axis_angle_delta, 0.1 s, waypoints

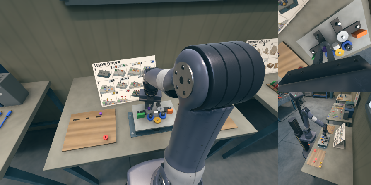R 417 14 131, 0 0 -100, -26 -96 0, 16. Base. Head -10 46. Camera 20 140 677, 69 -12 -72, -17 -99 0

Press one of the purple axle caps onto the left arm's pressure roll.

position: 0.0 0.0 -0.2; rotation: 0.00 0.24 -0.97 0.9; gripper: 0.0
base: 0.0 0.0 0.0
head: -0.3 0.1
